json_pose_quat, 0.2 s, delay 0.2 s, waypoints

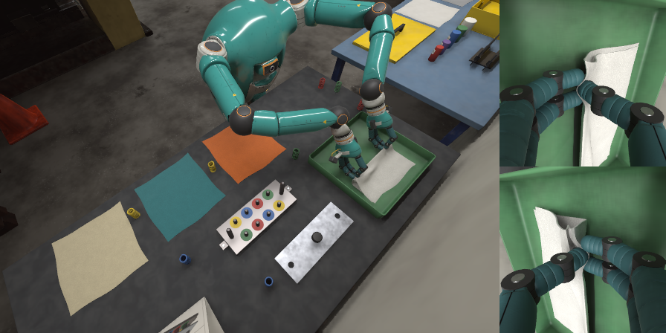R 719 -88 33, 62 1 -78, -78 -1 -62, 0, tips 0 -4 142, 12 6 144, -12 7 145. L 715 100 29, 62 1 -78, 78 1 62, 0, tips 0 4 142, 12 -7 145, -12 -6 145. Base. Camera 802 -612 777, -42 30 -86, 64 76 -5
{"right": {"position": [0.719, -0.088, 0.033], "rotation": [0.235, -0.674, 0.662, -0.230], "gripper": 0.000, "thumb": [0.000, -0.004, 0.142], "index": [0.012, 0.006, 0.144], "middle": [-0.012, 0.007, 0.145]}, "left": {"position": [0.715, 0.100, 0.029], "rotation": [0.231, 0.662, 0.673, 0.234], "gripper": 0.000, "thumb": [0.000, 0.004, 0.142], "index": [0.012, -0.007, 0.145], "middle": [-0.012, -0.006, 0.145]}, "base": [0.000, 0.000, 0.000]}

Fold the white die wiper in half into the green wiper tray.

{"right": {"position": [0.710, -0.089, 0.029], "rotation": [0.233, -0.674, 0.662, -0.229], "thumb": [0.000, 0.016, 0.129], "index": [0.012, -0.011, 0.135], "middle": [-0.012, -0.011, 0.135]}, "left": {"position": [0.706, 0.102, 0.025], "rotation": [0.229, 0.663, 0.673, 0.233], "thumb": [0.000, -0.017, 0.129], "index": [0.012, 0.012, 0.135], "middle": [-0.012, 0.012, 0.136]}}
